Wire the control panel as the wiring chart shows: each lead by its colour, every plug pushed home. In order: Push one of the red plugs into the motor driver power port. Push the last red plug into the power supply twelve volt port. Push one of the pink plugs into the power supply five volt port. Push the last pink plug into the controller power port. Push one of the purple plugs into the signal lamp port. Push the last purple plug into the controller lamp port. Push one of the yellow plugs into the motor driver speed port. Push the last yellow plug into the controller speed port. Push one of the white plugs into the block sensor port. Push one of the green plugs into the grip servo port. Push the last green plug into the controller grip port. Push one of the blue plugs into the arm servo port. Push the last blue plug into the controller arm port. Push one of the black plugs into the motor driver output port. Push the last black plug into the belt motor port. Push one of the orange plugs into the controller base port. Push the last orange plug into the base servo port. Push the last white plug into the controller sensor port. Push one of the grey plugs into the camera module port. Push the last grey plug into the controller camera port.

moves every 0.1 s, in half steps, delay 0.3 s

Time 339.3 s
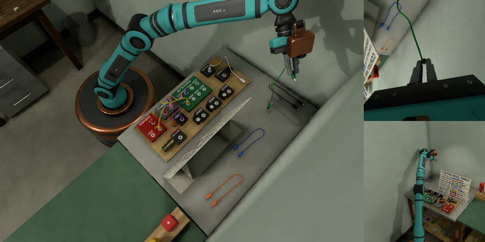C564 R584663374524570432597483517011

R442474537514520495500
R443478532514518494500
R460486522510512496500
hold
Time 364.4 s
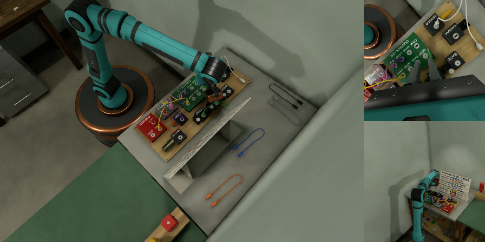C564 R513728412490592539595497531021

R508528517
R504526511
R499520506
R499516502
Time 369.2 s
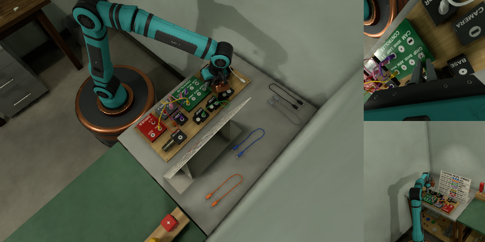C564 R516741416478598501591520536011

R496482492463498492500
R493482496463496490500
R491482495464494489500
R490482499464494487500
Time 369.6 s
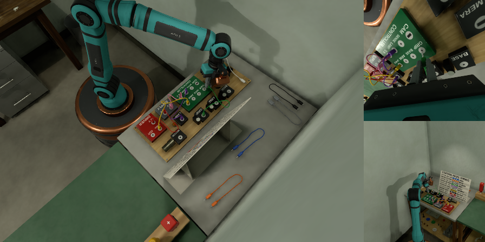C564 R516739414480595475592527529011

R487480501465494484500
R487482503467492483500
R486482505467488483500
R486482505470486482500
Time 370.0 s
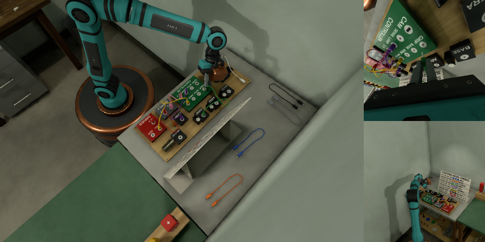C564 R515736413486589456593527526011

R488484505470486480500
R491488504473484478500
R493492504475482478500
R493498504475480480500
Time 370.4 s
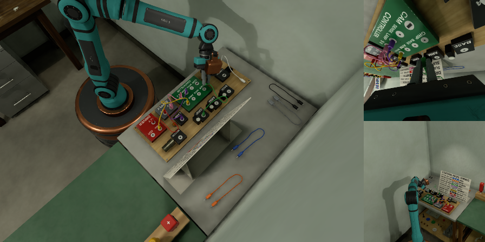C564 R513733413500577436594523527011

R492502506478480478500
R494504506480478478500
R495506507483474478500
R497506507483472478500
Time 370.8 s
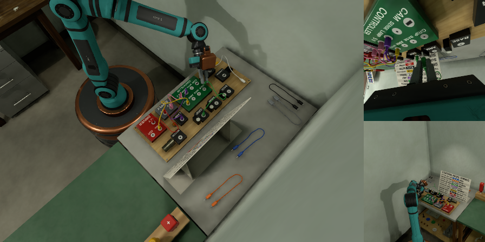C564 R512732414517564425593515533011

R497506507485472480500
R499506506488472480500
R499506506489472482500
R500506504492476486500
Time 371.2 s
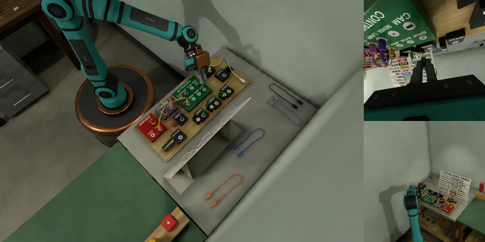C564 R511734415536551422589507546011

R499506504495480489500
R499506504498486493500
R499508502498492496500
R499506502500496497500
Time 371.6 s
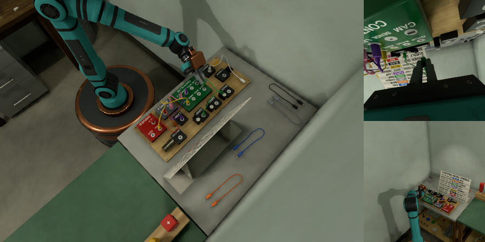C564 R511735416554541426580502560011

R497506500
R497504500
R497504500
hold
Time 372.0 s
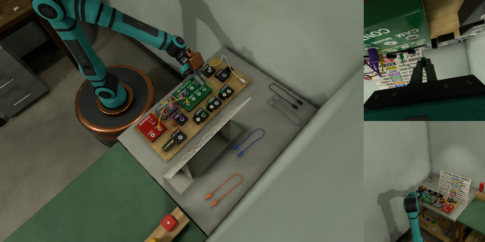C564 R512737417560538430576500565011

R497500500
hold
hold
hold
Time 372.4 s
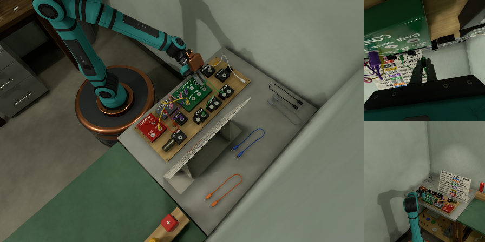C564 R512738417561538430576500565011

R499502502498500499500
R499506502
R499508502
R498506499
R497506500
R497508500
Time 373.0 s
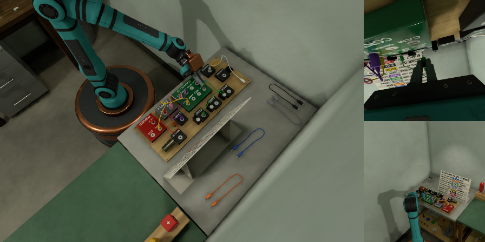C564 R512739417561537430576500565011

R497506500
R497504500
R497504500
R497504500
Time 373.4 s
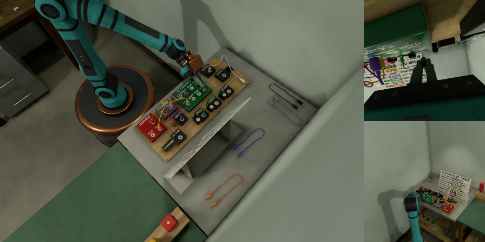C564 R512741417561537430576500565011

R497504500
R497502500
hold
hold
